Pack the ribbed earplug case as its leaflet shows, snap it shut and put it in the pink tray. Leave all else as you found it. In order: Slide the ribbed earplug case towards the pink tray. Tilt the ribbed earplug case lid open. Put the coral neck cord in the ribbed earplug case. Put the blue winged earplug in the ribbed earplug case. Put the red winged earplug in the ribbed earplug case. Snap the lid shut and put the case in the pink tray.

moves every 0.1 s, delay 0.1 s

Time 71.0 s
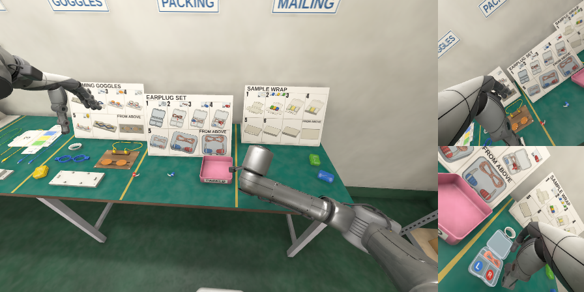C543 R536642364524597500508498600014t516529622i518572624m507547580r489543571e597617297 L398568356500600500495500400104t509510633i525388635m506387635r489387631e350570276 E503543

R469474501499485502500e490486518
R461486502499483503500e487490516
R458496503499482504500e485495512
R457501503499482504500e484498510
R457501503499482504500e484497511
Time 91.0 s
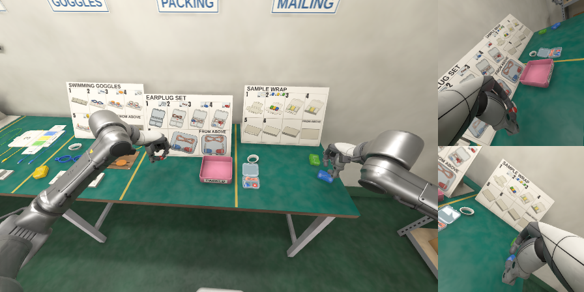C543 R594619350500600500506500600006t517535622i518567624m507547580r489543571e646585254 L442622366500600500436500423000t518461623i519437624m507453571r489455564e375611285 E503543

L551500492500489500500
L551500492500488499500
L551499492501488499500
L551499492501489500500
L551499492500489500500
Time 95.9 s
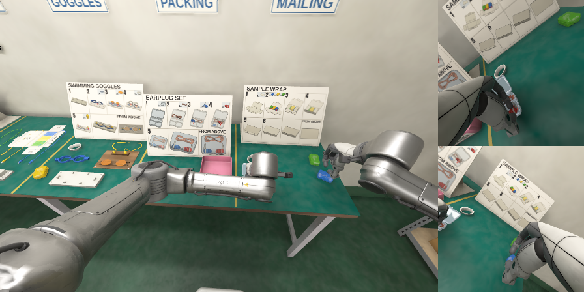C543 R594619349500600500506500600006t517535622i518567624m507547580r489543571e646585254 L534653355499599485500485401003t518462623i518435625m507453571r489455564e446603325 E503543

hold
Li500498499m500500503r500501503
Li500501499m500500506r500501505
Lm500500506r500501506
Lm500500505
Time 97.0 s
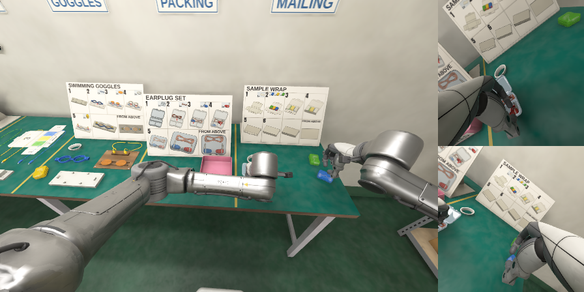C543 R593619350500600500504500600007t517534622i518567624m507547580r489543571e646585254 L534652355499599485500485401006t517465623i519433624m507453579r489456571e446603325 E503543

R477501506500485500500t498489500i499510500 L499457499e500466519
R475502507500482500500t498489501i499510501 L494452500e498469516
R474502507500482500500t498489504i499510504 L486451502e491473513
R473502507501482501500t497486508i500508506 L474460505501501500500e479481509
R473502507501482501500t497488510i500511510 L459475508e465490505
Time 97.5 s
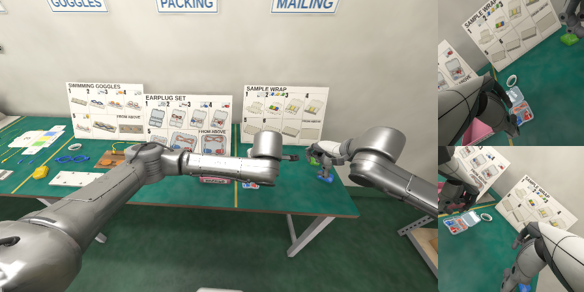C543 R582621353500600499476501597031t514518624i516583626m507547580r489543571e643586261 L532630356499599485500485401006t517465623i519433624m507453580r489456571e443590332 E503543

R474502507500482500500t498491507i500507507 L450488511502501501500e455495501
R473502508500481500500t499494503i500510504 L448494512502501501500e452497497
R474502508500481501500t499496501i500506501 L448495511502501500500e451497493
R475502507500482501500 L448496510502501500500e450497490
R474502507500482500500 L447496511e451495488
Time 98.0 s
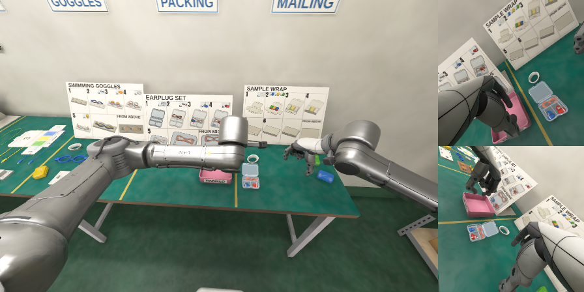C543 R569623357500600500447500585052t511504634i516598635m507547580r489543571e640587272 L510623361499599489499489401006t517465623i519433624m507453580r489456571e420586331 E503543

R474502507500482500500 L448496511502500500500e452492486
R474502507501482501500 L448496511502501500500
R474502507501482501500 L448496511502501500500
R475503507500482500500 L448496511502501500500
R474502508500482500500 L449496510502501500500
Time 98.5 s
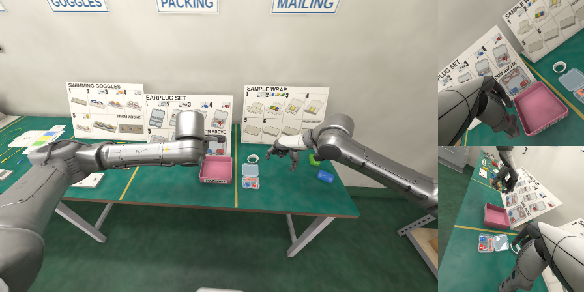C543 R554625362500600500419500558055t511502634i516600636m507547580r489543571e633588284 L479621368499600493497493400006t517465623i519433624m507453580r489456571e393583322 E503543

R474502508500482500500 L449497510502501500500e462495473
R475502507500483500500 L449496511503501500500e464493472
R475503506500483500500 L449496511503500500500e465488472
R475502507500482500500 L451496510502500500500e468486473
R478502507500484500500 L458496509502501499500e476488477
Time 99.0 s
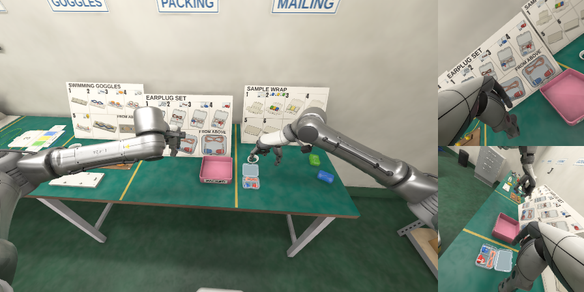C543 R540627366500600500404500527055t511502634i516600636m507547580r489543571e623588298 L451619375499600498495498400006t517465623i519433624m507453580r489456571e372577307 E503543

R483503505500488500500 L468497507e483489483
R489506502500492500500 L481498503501500500500
R495510501 L493498500
R499508500501499501500
R501503499 L501499499
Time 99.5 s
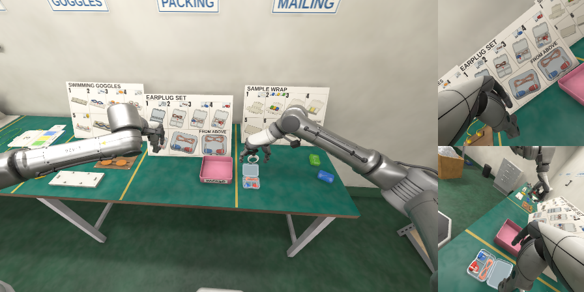C543 R532630369501600499400501507055t511502634i516600636m507547580r489543571e615588305 L436618378500600500494500400006t517465623i519433624m507453580r489456571e363572298 E503543

R501500498500500500500
hold
L500499499
hold
hold
L502499499
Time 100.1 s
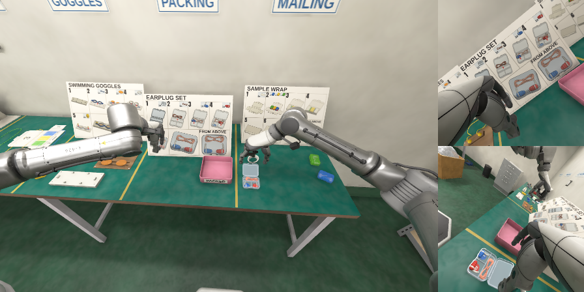C543 R532631369500600499400500507055t511502634i516600636m507547580r489543571e615589305 L436618378500600500494500400006t517465623i519433624m507453580r489456571e363572298 E503543

hold
hold
hold
R500504504496501500500
R501510509491501501500
R501515514487502501500
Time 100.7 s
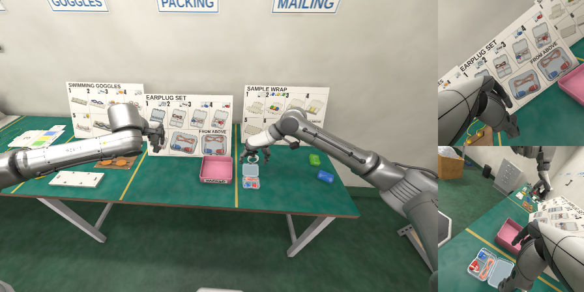C543 R532632369500600499400500507055t511502634i516600636m507547580r489543571e613589306 L437618378500600500494500400006t517465623i519433624m507453580r489456571e363572299 E503543

R502517517484502501500
R501517515485502501500
R501515513487502501500
R501515508491502501500
R501515503496501500500
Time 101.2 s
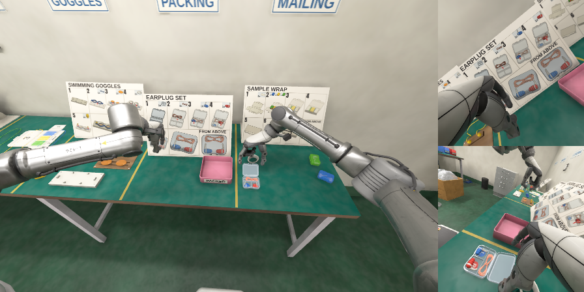C543 R532641377497595470401500511055t511502634i516600636m507547580r489543571e600589315 L437618378500600500494500400006t517465623i519433624m507453580r489456571e363572299 E503543

R501515500
R500514500500500500500
R501508499
R501502499
hold
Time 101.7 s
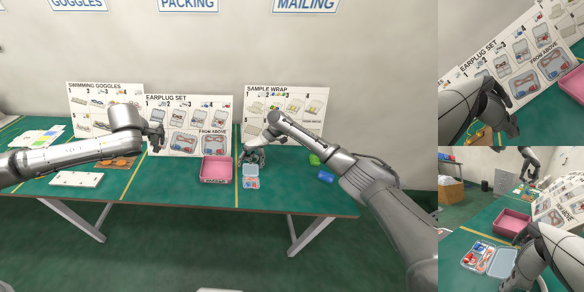C543 R532649378496594465401500512055t511502634i516600636m507547580r489543571e595592316 L437618378500600500494500400006t517465623i519433624m507453580r489456571e363572299 E503543

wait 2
Rt500503500i500496500
hold
Ri500496500
Rt501503499i500496498
Ri500496497
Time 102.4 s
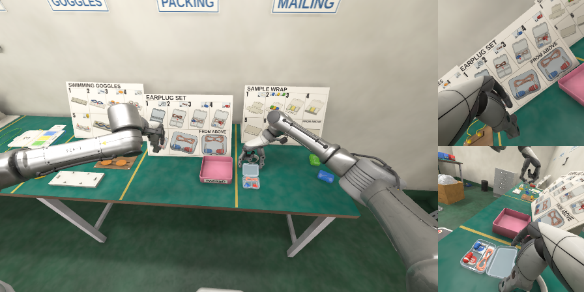C543 R532649378496594466401500512050t511505634i516596636m507547580r489543571e595592316 L437618378500600500494500400006t517465623i519433624m507453580r489456571e363572299 E503543

Rt501503498i500495495
Rt500503500i500498500
Rt500507501i500496502m500500499r500500499
Rt501511501i501491502m500500496r500500497
Rt500512500i501489500
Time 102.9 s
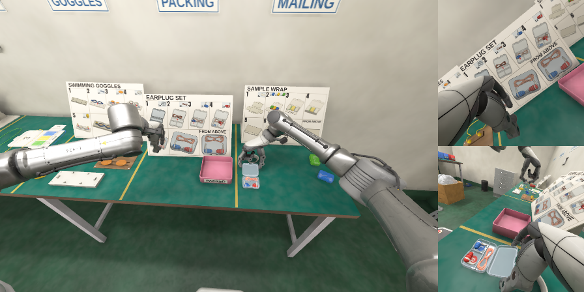C543 R532649378496594466401500512045t512508634i516593634m507547579r489543571e595592316 L437618378500600500494500400006t517465623i519433624m507453580r489456571e363572299 E503543

Rt500511499m500500497r500500497
Rt500511499m500500497r500500497
Rt500510500m500500497r500500497
Rt500510500m500500497r500501497
R501499498501500500500t500510500m500500497r500501497
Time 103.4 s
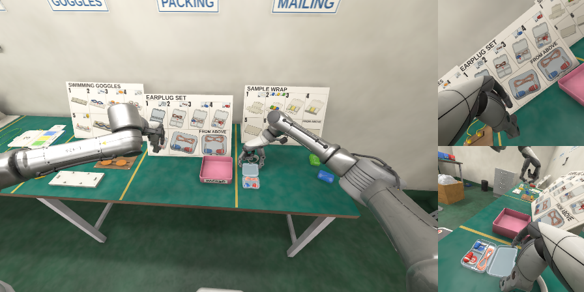C543 R532649378496594466401500512045t512509634i517592634m507547574r489544566e595592316 L437618378500600500494500400006t517465623i519433624m507453580r489456571e363572299 E503543

R501497497505500500500t500511500m500500497r500501497
R500495496509500499500t500511500m500500497r500501497
R500493494514500499500t500511500m500501497
R500493492517500499500t500511499r500501498
R500493491518500499500t500511499m500501498r500501498
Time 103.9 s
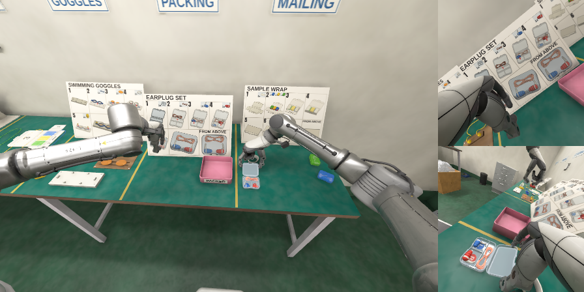C543 R532647377498598482401500511045t512509634i517592634m507548569r489545561e602593312 L437618378500600500494500400006t517465623i519433624m507453580r489456571e363572298 E503543

R500494491519500499500t500511499r500501499
R500495491519500499500t500511500
R500495491518500499500t500511500
R500496491518500499500t500511500
R499497490519499499500t500511500
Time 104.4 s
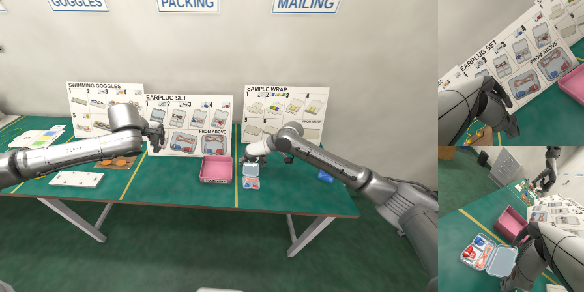C543 R532644374501599517401499511045t512509634i517592634m507548567r489546560e614597301 L437618378500600500494500400006t517465623i519433624m507453580r489456571e363572299 E503543

R500498490519499499500t500511500
R500498490518500499500t500511500
R499499490518500499500t500511499
R499500490519500499500t500511499
R500500490519500499500t500511499
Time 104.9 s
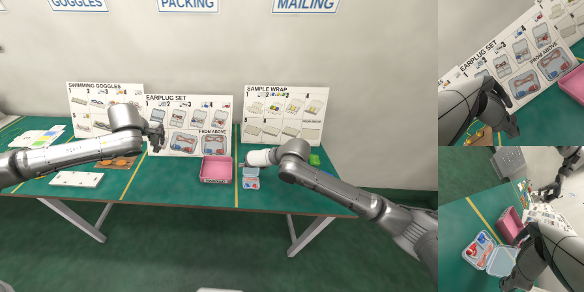C543 R532643371502588547401497510045t512509634i517592634m507548567r489546560e619606288 L437618378500600500494500400006t517465623i519433624m507453580r489456571e363572299 E503543

R500500491519500499500t500510500
R500502491519500498500t500510500
R499503491519500498500t500511500
R500504492519500498500t500511500
R500504491518500499500t500511500
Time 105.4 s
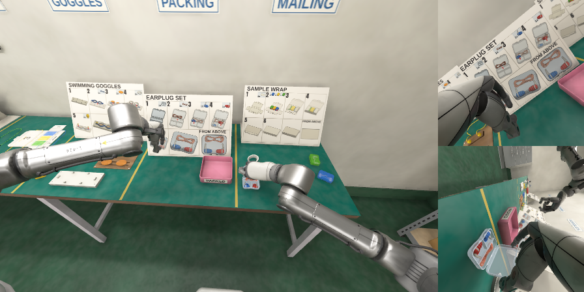C543 R532642368503567574400495508045t512509634i517592634m507548567r489546560e618620271 L437618378500600500494500400006t517465623i519433624m507453580r489456571e363572299 E503543

R500506487512501499500t500511500
R499508483t500511499
R499508484494500500500t500511499
R499508487485500501500t500511499
R500508491481500501500t499510499
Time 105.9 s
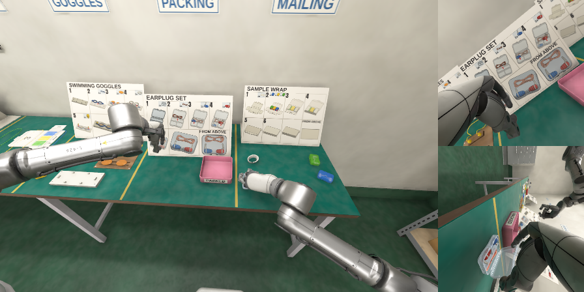C543 R531645360504558581400495508043t512510633i516591634m507548567r489546560e615628259 L437618378500600500494500400006t517465623i519433624m507453580r489456571e363572300 E503543

R500507493481500501500t499509499i501491499
R501506495481500502500t499508499
R500506496481500502500t499508499
R500505498482500501500t499508499
R501504500484500501500t499508499
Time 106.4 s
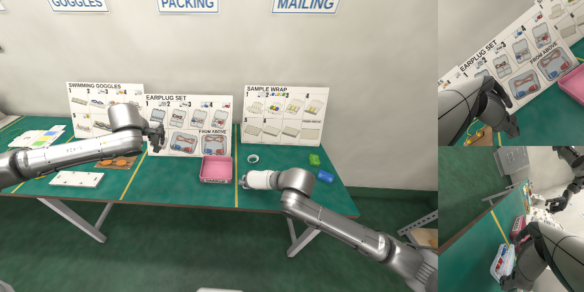C543 R531649356502581559401496510040t512512633i517588633m507548567r489546560e620618270 L437618378500600500494500400006t517465623i519433624m507453580r489456571e363572299 E503543

R501503500487500501500t499509499
R501503500490500501500t499509499
R500503500493500501500t499509499
R500502500495500500500t499509500
R500502499497500500500t499510500
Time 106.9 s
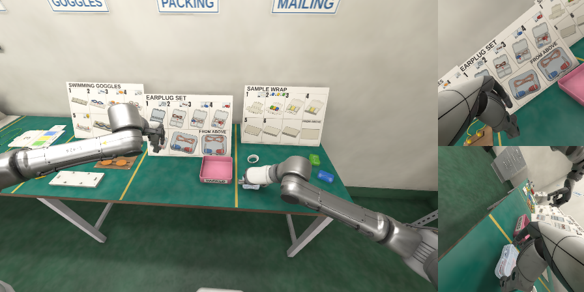C543 R531652356501591540401497511043t512510633i517590633m507548567r489546560e622611279 L437618378500600500494500400006t517465623i519433624m507453580r489456571e363572299 E503543

Rt499510500
Rt499511500
Rt499511499
R501498499t499512499
R501489500t499512499
R500478500499500500500t499512499
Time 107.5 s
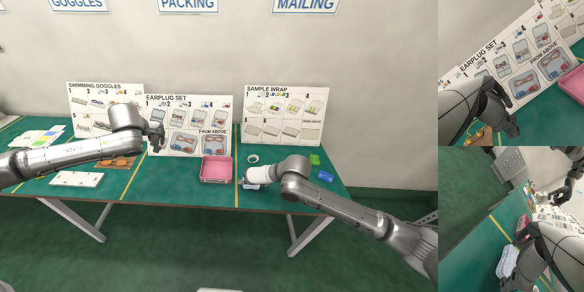C543 R531652356501593538401497511045t512508633i517591633m507548567r489546560e622610280 L437618378500600500494500400006t517465623i519433624m507453580r489456571e363572299 E503543

R500471499t499511499
R498469500498500500500t499511500
R490469504t499512500e494490519
R480473508499499500500t499512500
R468484512t499512499
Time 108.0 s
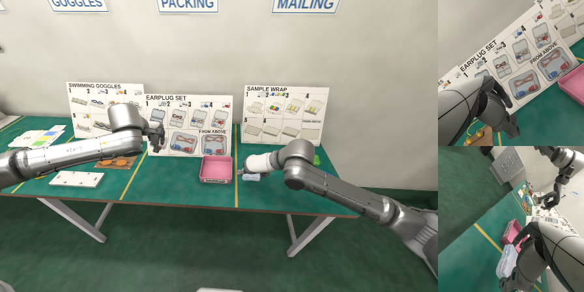C543 R529638357501593536401497511045t512508633i517591633m507548567r489546560e622604286 L437618378500600500494500400006t517465623i519433624m507453580r489456571e363572299 E503543

R460493516t499512499
R456498517t499512499
R456498516500500501500t499512499
R457498516t499511499
R459498515t499511499
